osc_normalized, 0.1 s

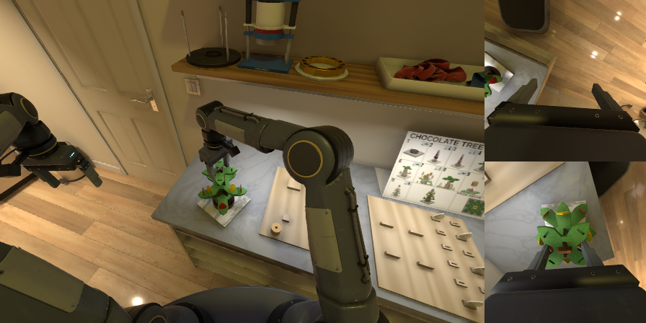R 513 70 1081, 0 -1 -100, -75 66 -1, 63. L 400 464 1163, 0 0 -100, 0 100 0, 110. Base. Camera 54 0 1586, 70 -2 -71, -3 -100 0

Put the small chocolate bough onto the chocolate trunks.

[0.000, 0.001, -0.006, 0.000, 0.000, 0.000, -0.10, 0.000, 0.000, 0.000, 0.000, 0.000, 0.000, -1.00, 0.000, 0.000, 0.000]
